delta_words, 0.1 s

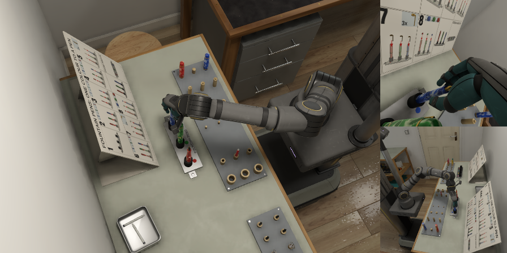R -20 1182 606, 1 100 0, -63 1 78, 21, tips 13 22 105, 18 56 105, 3 56 105. Base. Camera 2148, 3 90 43, 100 -3 0

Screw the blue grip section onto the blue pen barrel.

R right 1 down 1 away 1 ccw 31 open 1t500500500i500500500m500501500 B500500500
